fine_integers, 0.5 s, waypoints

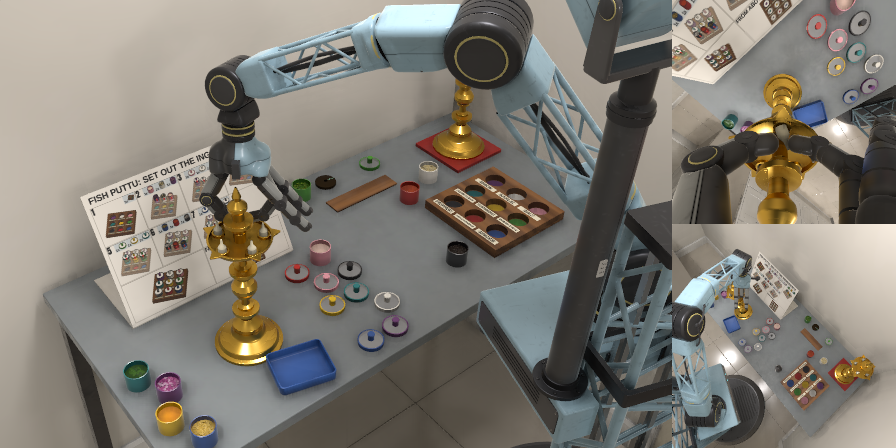R 435 613 296, -14 5 -99, -34 -94 0, 10, tips 0 -19 157, 30 119 162, 0 15 160, -30 120 162. Base. Camera -792 842 1284, 74 -25 -63, -32 -95 0
43533,61305,29554,-30646,5367,2308,999,0,-1862,15713,3034,11876,16214,0,1467,15961,-3034,11953,16154,0,0,0

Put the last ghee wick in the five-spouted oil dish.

43532,61307,29555,-30646,5367,2308,362,0,-1639,15836,3034,12489,15703,0,1240,16032,-3034,12476,15634,-5,4,0
